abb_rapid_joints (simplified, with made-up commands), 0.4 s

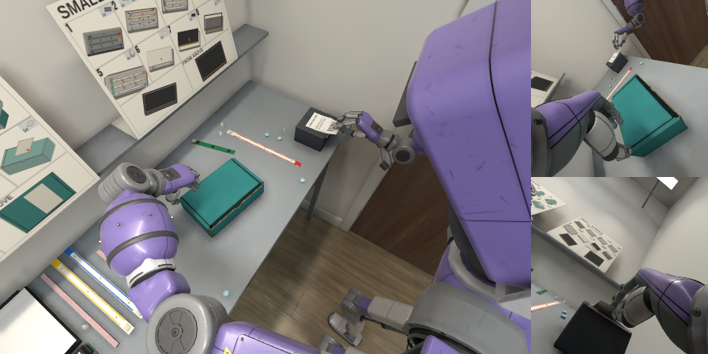R joints 79 88 -113 105 -88 -66 165, 453 -416 945, 88 8 -47, 47 4 88, 0, tips 16 41 124, 27 50 124, 4 51 125, -12 48 121. L joints 104 25 -76 50 110 -71 -79, 644 103 984, 20 -2 -98, 7 100 0, 39, tips 15 -20 125, 21 -74 125, 4 -74 126, -12 -75 121. Torso joints 450. Base. Camera 246 264 1620, 34 -44 -83, -79 -62 0
T_ROB_R: MoveAbsJ [79.3,88.4,-113.0,104.8,-88.0,-66.1,165.4], v10, fine, tool0;
T_ROB_R: g_MoveTo 0.0;
T_ROB_R: Set_thumb [15.9,40.7,123.6];
T_ROB_R: Set_index [27.0,49.6,124.0];
T_ROB_R: Set_middle [4.4,51.5,124.8];
T_ROB_R: Set_ring [-11.7,48.0,120.5];
T_ROB_L: MoveAbsJ [104.3,25.3,-75.8,50.4,109.9,-70.8,-79.3], v10, fine, tool0;
T_ROB_L: g_MoveTo 39.4;
T_ROB_L: Set_thumb [15.4,-19.8,124.7];
T_ROB_L: Set_index [20.9,-74.2,125.4];
T_ROB_L: Set_middle [4.2,-74.3,125.6];
T_ROB_L: Set_ring [-12.2,-74.9,121.5];
Set_torso [449.6];
Set_base [0.0,0.0,0.0];

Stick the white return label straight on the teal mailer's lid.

T_ROB_R: MoveAbsJ [81.9,94.1,-108.6,110.7,-87.4,-58.7,164.5], v100, fine, tool0;
T_ROB_R: Set_thumb [19.9,68.4,109.7];
T_ROB_R: Set_index [20.1,37.7,117.3];
T_ROB_R: Set_middle [4.8,42.5,119.9];
T_ROB_R: Set_ring [-11.9,47.0,120.0];
T_ROB_L: MoveAbsJ [104.3,25.4,-75.8,50.5,109.9,-70.7,-79.2], v10, fine, tool0;
T_ROB_L: g_MoveTo 39.3;
T_ROB_L: Set_thumb [15.4,-19.7,124.7];
T_ROB_L: Set_index [20.9,-73.9,125.4];
T_ROB_L: Set_middle [4.1,-74.0,125.6];
T_ROB_L: Set_ring [-12.3,-74.8,121.4];
